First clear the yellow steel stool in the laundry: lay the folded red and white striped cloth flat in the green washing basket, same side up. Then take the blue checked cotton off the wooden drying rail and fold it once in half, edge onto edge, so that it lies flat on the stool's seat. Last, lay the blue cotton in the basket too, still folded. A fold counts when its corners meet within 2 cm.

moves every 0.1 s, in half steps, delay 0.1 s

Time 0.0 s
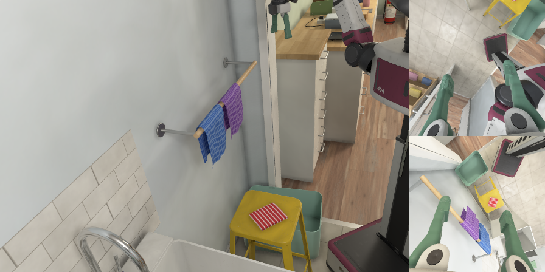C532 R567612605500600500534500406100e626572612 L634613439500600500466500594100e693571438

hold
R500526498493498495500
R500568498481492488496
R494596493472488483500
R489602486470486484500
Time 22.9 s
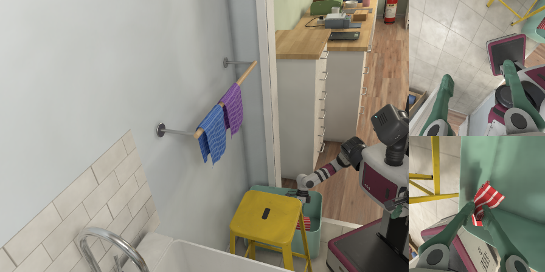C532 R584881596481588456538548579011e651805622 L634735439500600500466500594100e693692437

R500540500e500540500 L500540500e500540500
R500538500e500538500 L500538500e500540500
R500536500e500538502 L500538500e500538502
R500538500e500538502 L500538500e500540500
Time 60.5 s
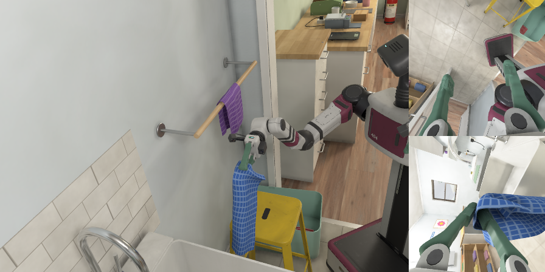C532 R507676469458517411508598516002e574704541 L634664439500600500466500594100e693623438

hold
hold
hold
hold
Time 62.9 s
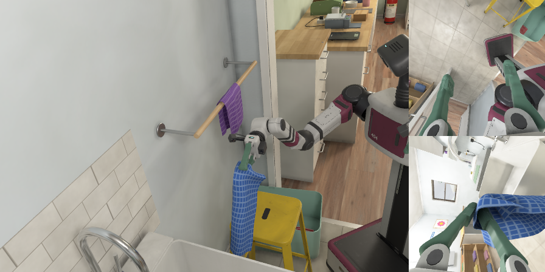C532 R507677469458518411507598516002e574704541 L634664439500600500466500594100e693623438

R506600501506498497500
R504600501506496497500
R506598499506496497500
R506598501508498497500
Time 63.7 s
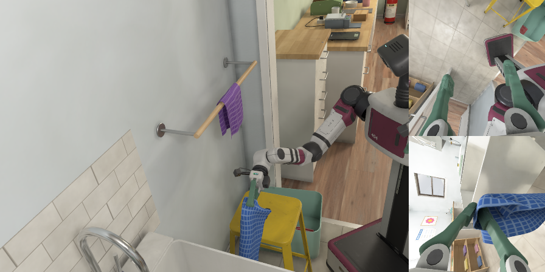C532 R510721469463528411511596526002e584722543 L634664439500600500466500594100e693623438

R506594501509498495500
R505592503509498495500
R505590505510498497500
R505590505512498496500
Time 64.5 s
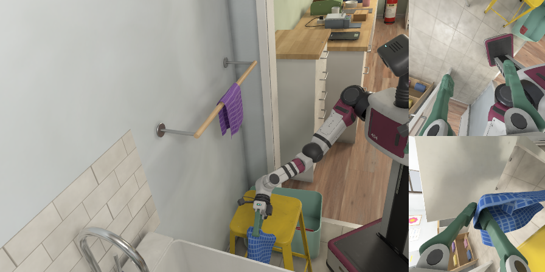C532 R512762471468543415515590540002e585723543 L634664439500600500466500594100e693623438

R511560523510500497500
R515548534508500497500
R522536541
R525522549
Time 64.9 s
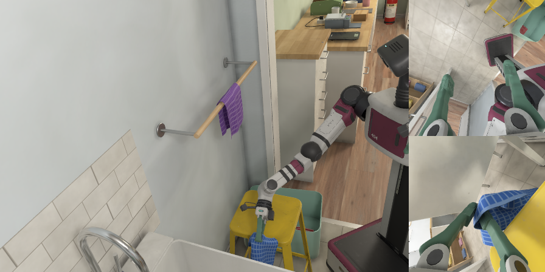C532 R515776478470549418517587546002e586726545 L634664439500600500466500594100e693623438

R528512555
R528508557500500500500
R528506557500502500500
R528504557502502500500
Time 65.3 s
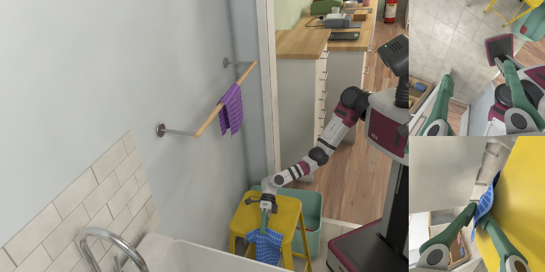C532 R520778489469549419517587546002e594737553 L634664439500600500466500594100e693623438

R528502559502502498500
R528500559502504498500
R529500561506504497500
R531500560507504495500
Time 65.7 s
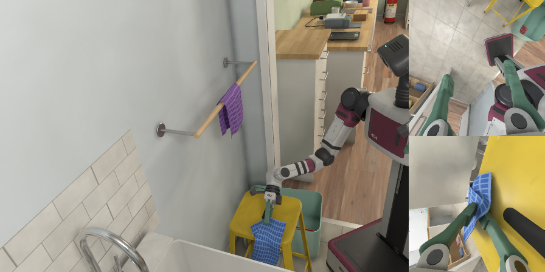C532 R527778502467551421520586548002e603745562 L634664439500600500466500594100e693623438

R528502559511504494500
R528502559513504494500
R529500561515504492500
R529500561517502492500
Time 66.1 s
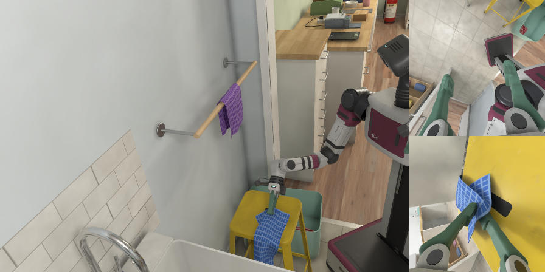C532 R534778518467561428526579555002e613750571 L634664439500600500466500594100e693623438

R527498563521500489500
R527496561523500489500
R529496563525500488500
R529496561524500486500
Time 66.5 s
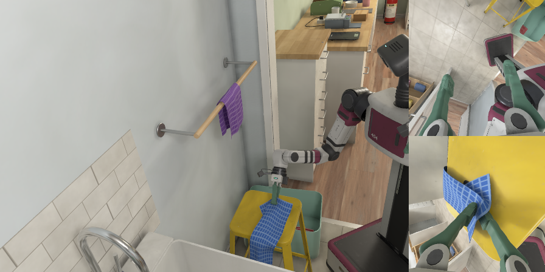C532 R539777530470573438531569566002e615751576 L634664439500600500466500594100e693623438

R527496563524498486500
R527494563525498488500
R529492561521500489500
R529492561519500489500
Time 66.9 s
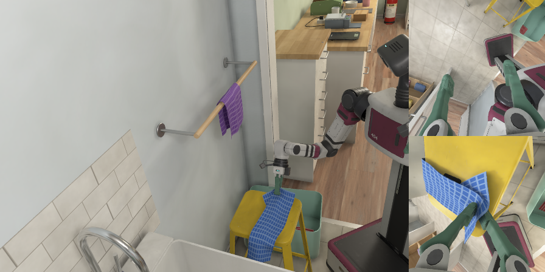C532 R546776544477585453536553577002e615750583 L634664439500600500466500594100e693623438

R529490561517498490500
R529488561513498492500
R528488559511500494500
R526486557509500495500
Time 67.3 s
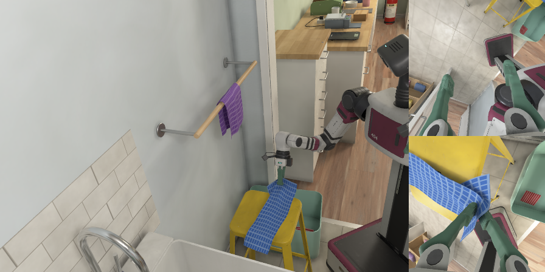C532 R552774558482591463539541582002e616748594 L634664439500600500466500594100e693623438

R526486553509500495500
R525486551509500495500
R525484551511500492500
R523484549511500492500
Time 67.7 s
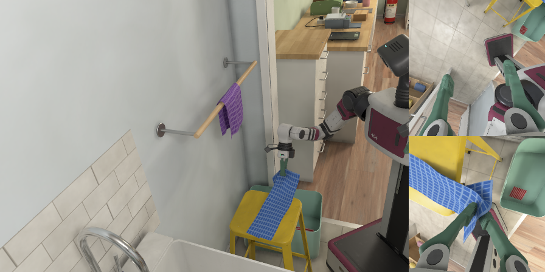C532 R558770571486595471541532586002e618740612 L634664439500600500466500594100e693623438

R515490532
hold
hold
hold
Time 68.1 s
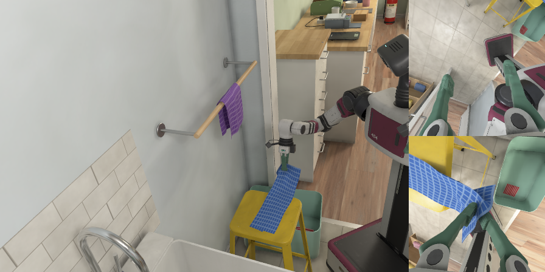C532 R560769575488596474541529586002e619737617 L634664439500600500466500594100e693623438

R500500500
hold
hold
hold
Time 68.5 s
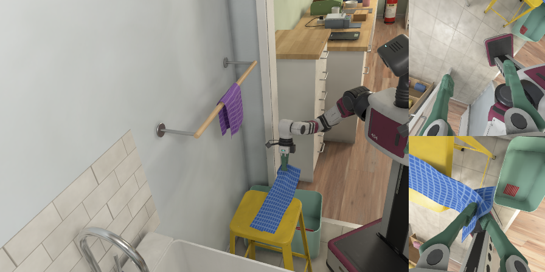C532 R560769575488596474541529586002e619737617 L634664439500600500466500594100e693623438

hold
hold
hold
hold
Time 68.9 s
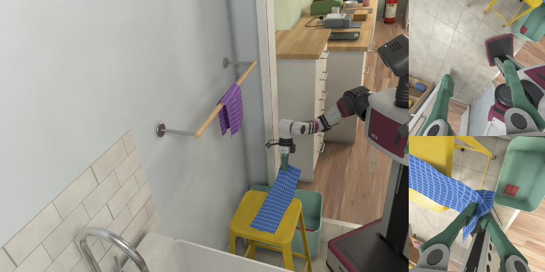C532 R560769575488596474541529586002e619737617 L634664439500600500466500594100e693623438

hold
hold
hold
hold
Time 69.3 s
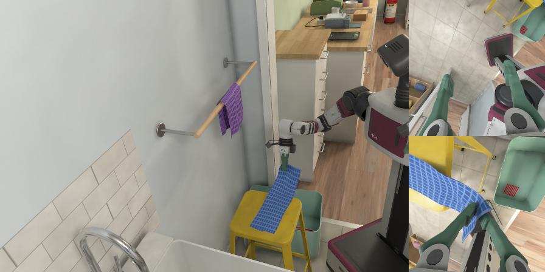C532 R560769575488596474541529586002e619737617 L634664439500600500466500594100e693623438

hold
hold
hold
hold
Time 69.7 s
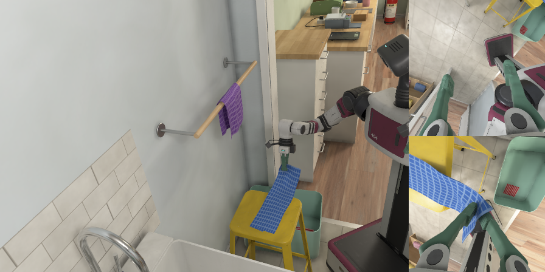C532 R560769575488596474541529586002e619737617 L634664439500600500466500594100e693623438

R496466486487496506500
R492434471473492512500
R493424465469490512500
R493422465467490513500
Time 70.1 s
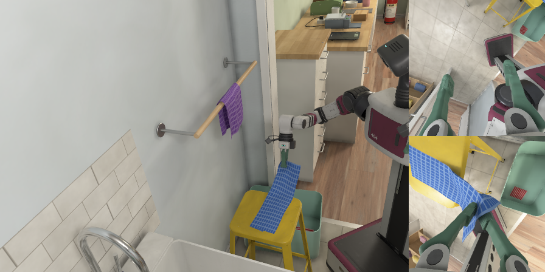C532 R559760571484591462536541584002e618729625 L634664439500600500466500594100e693623438

R493422463465492513500
R493422463465492511500
R491422463467490511500
R490424461469490512500
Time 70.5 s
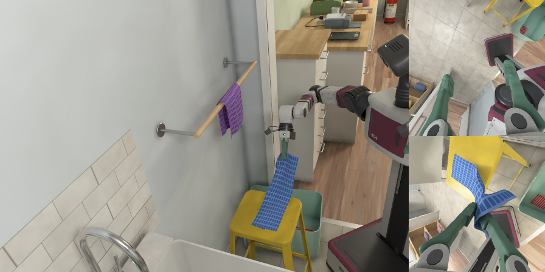C532 R558741563480576438525565572002e614698640 L634664439500600500466500594100e693623438

R492424455473490510500
R493426450477490505500
R492428447480488505500
R494430446482488504500
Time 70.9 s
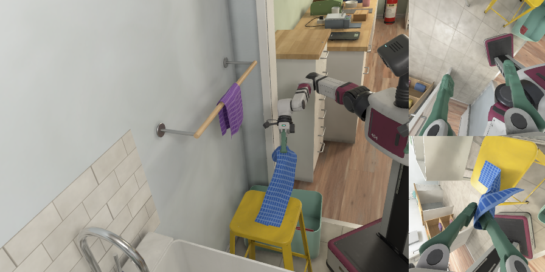C532 R556724552482564425516577562002e609688639 L634664439500600500466500594100e693623438

R494432446480488503500
R494430446480488503500
R492430447482490504500
R492432447482490504500
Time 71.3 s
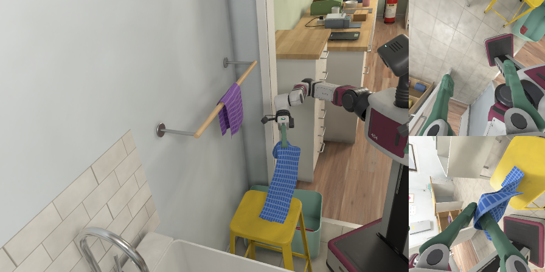C532 R555711542487554417510584553002e603692636 L634664439500600500466500594100e693623438

R494434442482488503500
R494438440482486503500
R491446435484486502500
R490452431484486500500
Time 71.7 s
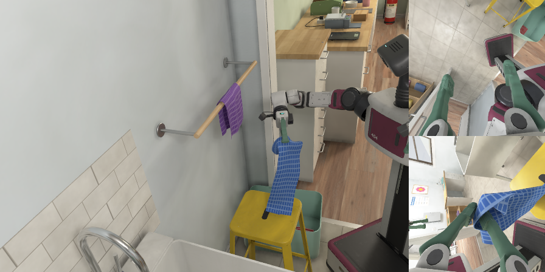C532 R554695527496541409503591541002e587705620 L634664439500600500466500594100e693623438

R490454427486486500500
R490456427486486500500
R492456426486488500500
R492456428486488500500
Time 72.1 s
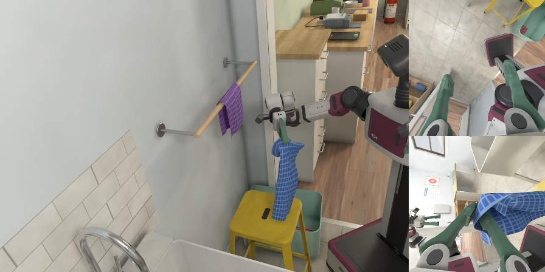C532 R552686512506532406499595532002e578712602 L634664439500600500466500594100e693623438

R490460429486486500500
R488468427486486502500
R487482423490488501500
R487494421494490499500
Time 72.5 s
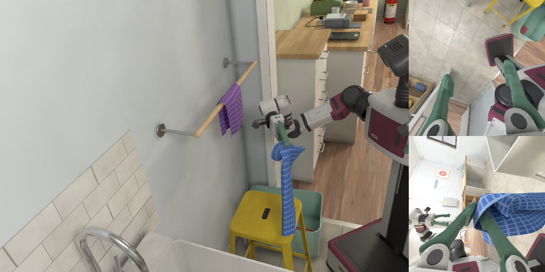C532 R550678493518523404496597522002e571713573 L634664439500600500466500594100e693623438

R487502419496490499500
R485506419496490501500
R485508419496492501500
R485510419496492501500
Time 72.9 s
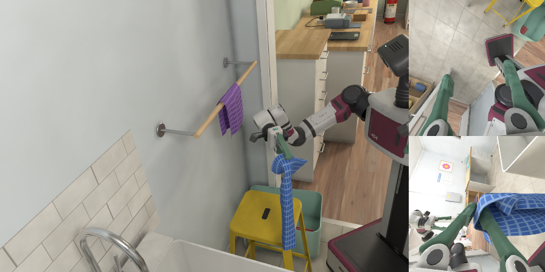C532 R547679477526520406495598519002e571710559 L634664439500600500466500594100e693623438

R483508422496492501500
R484506428498492500500
R488504457
R492502489
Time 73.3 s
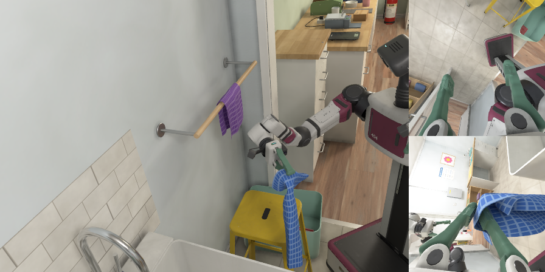C532 R545680460534518408494598517002e572701544 L634664439500600500466500594100e693623438

R494500503498502500500
R497500505
hold
hold
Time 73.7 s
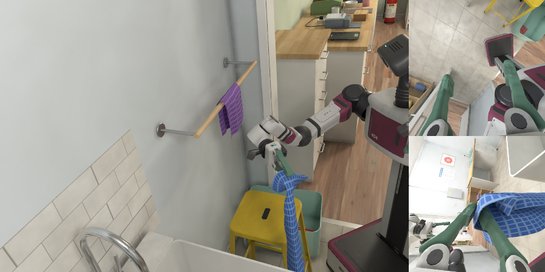C532 R545681460533518407494598517002e572700542 L634664439500600500466500594100e693623438

hold
hold
hold
hold
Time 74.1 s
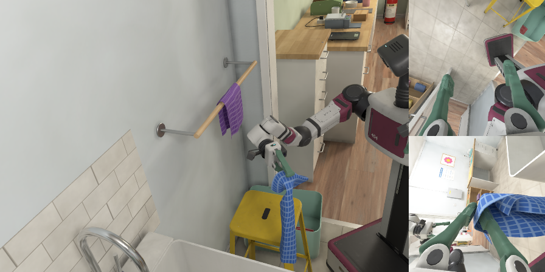C532 R545681460533518407494598517002e572700543 L634664439500600500466500594100e693623438

hold
hold
hold
hold
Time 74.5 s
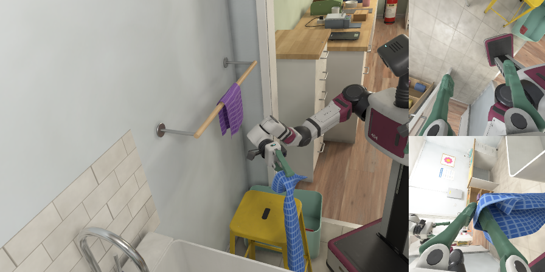C532 R544681460533518407494598517002e572700543 L634664439500600500466500594100e693623438

hold
hold
hold
hold
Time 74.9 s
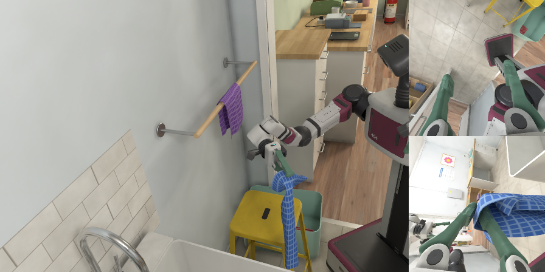C532 R544681460533518407494598517002e572700543 L634664439500600500466500594100e693623438

hold
hold
hold
hold
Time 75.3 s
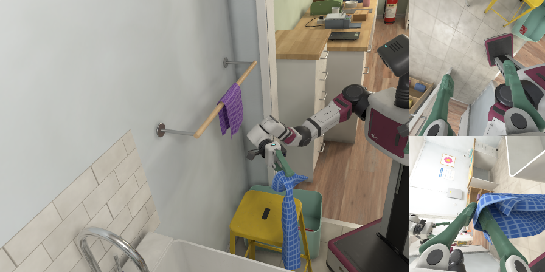C532 R544681460533518407494598517002e572700543 L634664439500600500466500594100e693623438

hold
hold
hold
hold
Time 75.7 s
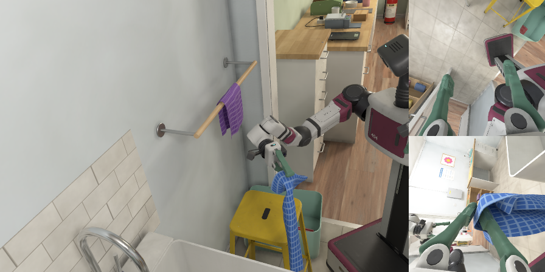C532 R544681460533518407494598517002e572700543 L634664439500600500466500594100e693623438

hold
hold
hold
hold
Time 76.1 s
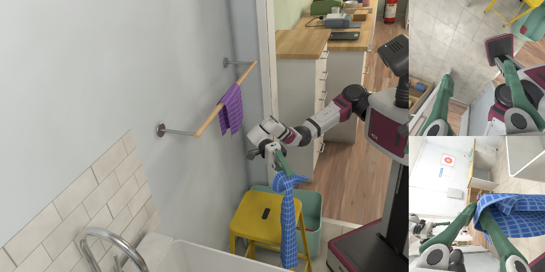C532 R544681460533518407494598517002e572700543 L634664439500600500466500594100e693623438

hold
hold
hold
hold
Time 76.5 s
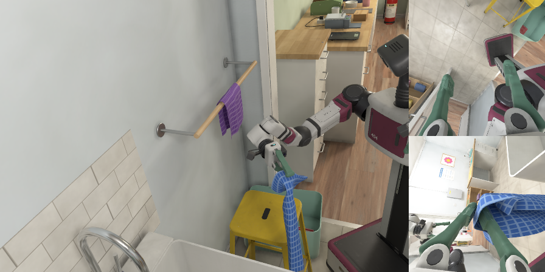C532 R544681460533518407494598517002e572700543 L634664439500600500466500594100e693623438

hold
hold
hold
hold
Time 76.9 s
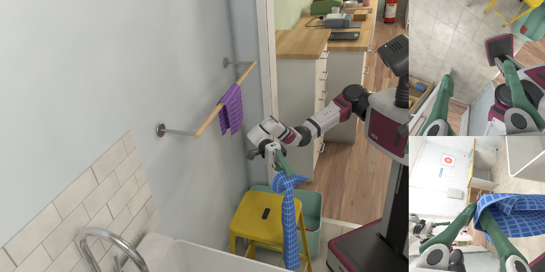C532 R544681460533518407494598517002e572700543 L634664439500600500466500594100e693623438

hold
hold
hold
hold
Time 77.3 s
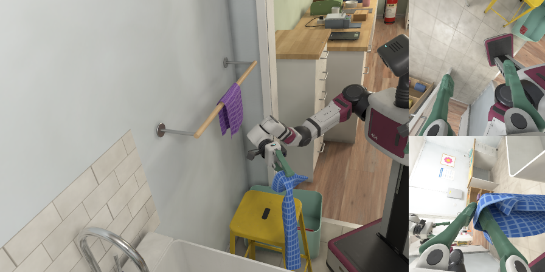C532 R544681460533518407494598517002e572700543 L634664439500600500466500594100e693623438

hold
hold
hold
hold
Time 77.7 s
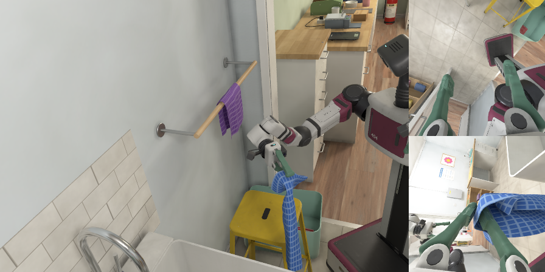C532 R544681460533518407494598517002e572700543 L634664439500600500466500594100e693623438

hold
hold
hold
hold
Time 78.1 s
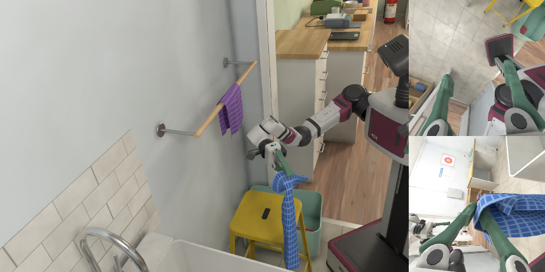C532 R544681460533518407494598517002e572700543 L634664439500600500466500594100e693623438

hold
hold
hold
hold
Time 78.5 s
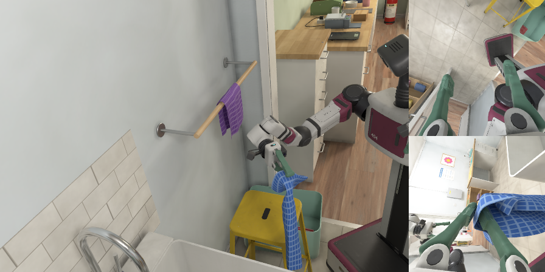C532 R544681460533518407494598517002e572700543 L634664439500600500466500594100e693623438

hold
hold
hold
hold
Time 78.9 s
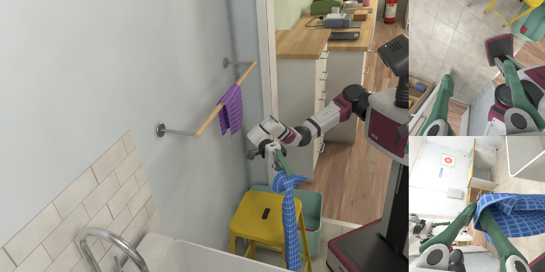C532 R544681460533518407494598517002e572700543 L634664439500600500466500594100e693623438

hold
hold
hold
hold
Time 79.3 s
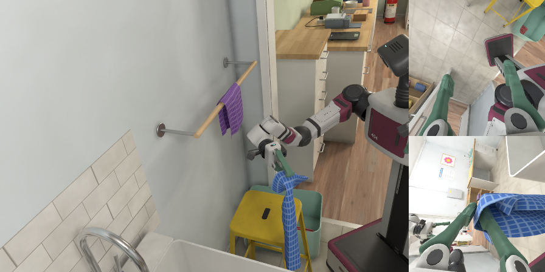C532 R544681460533518407494598517002e572700543 L634664439500600500466500594100e693623438

hold
hold
hold
hold
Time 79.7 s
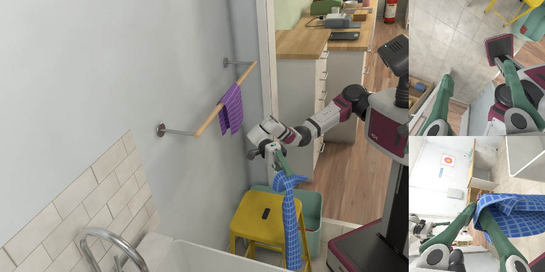C532 R544681460533518407494598517002e572700543 L634664439500600500466500594100e693623438

R500506500e500508500 L500506500e500508500
R500518500e500520500 L500518500e500520500
R500532500e500534500 L500532500e500532500
R500544500e502544500 L500544500e502540498
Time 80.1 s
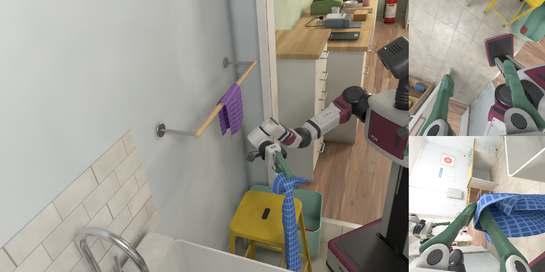C532 R545684460533518407494598517002e572702543 L634667439500600500466500594100e693625438

R500554500e502550502 L500552500e501546494
R500548500e502546500 L500548500e501544496
R500538500e500540500 L500540500e500540500
R500538502e500540500 L500540502e500540500
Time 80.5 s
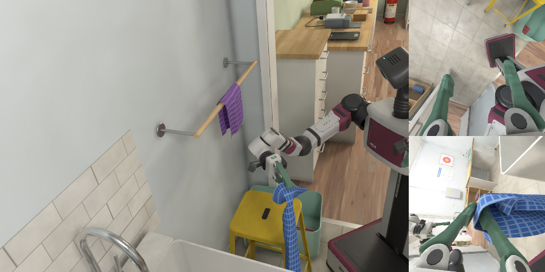C532 R544696460533518407494598517002e572714543 L634679439500600500466500594100e693637437

R500540502e500542500 L502538502e500540500
R500540500e500542500 L500540500e500540500
R500538500e500540500 L500540500e500540500
R500536500e500538500 L500538500e500540502
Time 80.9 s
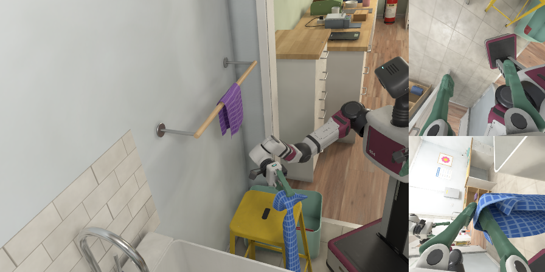C532 R544704460533518407494598517002e572721543 L634687439500600500466500594100e693643437

R500538500e500540500 L500538500e500540502
R502534500e500538500 L500534500e499538504
R500524500e498530500 L500522500e499532506
hold
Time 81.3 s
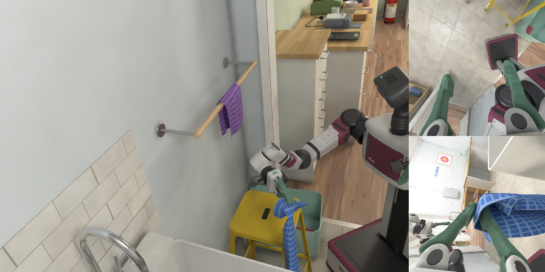C532 R544712460533518407494598517002e572731543 L634695439500600500466500594100e693654438

L502502502
hold
hold
hold
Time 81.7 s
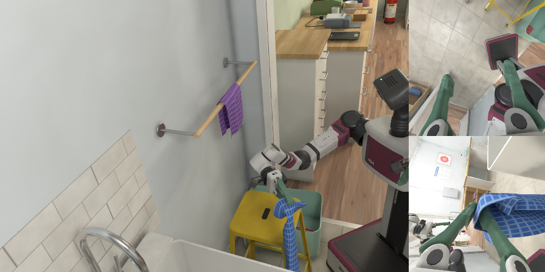C532 R544712460533518407494598517002e572731543 L634695439500600500466500594100e693654438

hold
R506538499502500500500
R510574499502500502500 L500500500
R510586497502500502500
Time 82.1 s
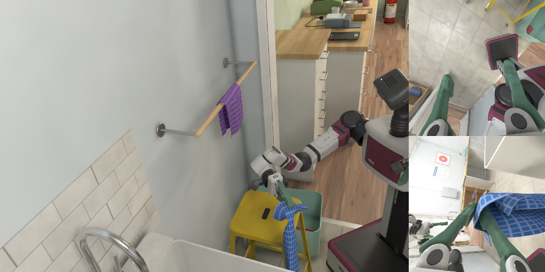C532 R545718460533519408494598518002e573733543 L634695439500600500466500594100e693654438

R510586497504500501500
R508586499508500503500
R506586499511500505500
R504586497513500504500
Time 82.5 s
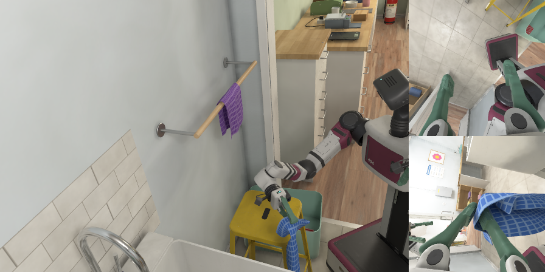C532 R547739459533524409492597523002e579746542 L634695439500600500466500594100e693654438

R502588498515500504500
R502586498515500504500
R500584498515500506500
R500578502515500506500
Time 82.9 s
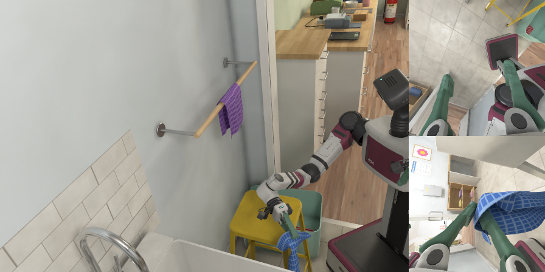C532 R547757458532533411489594531002e582749540 L634695439500600500466500594100e693654438

R499572506515500506500
R496562513515500506500
R495552519513500504500
R492536527510500503500
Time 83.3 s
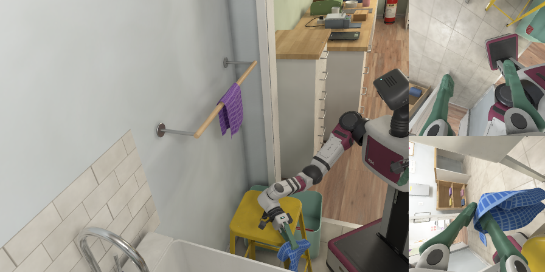C532 R547772460531544415485590541002e583750539 L634696439500600500466500594100e693654438

R487522534506500503500
R485512540504500501500
R486506544
R486504544502500502500
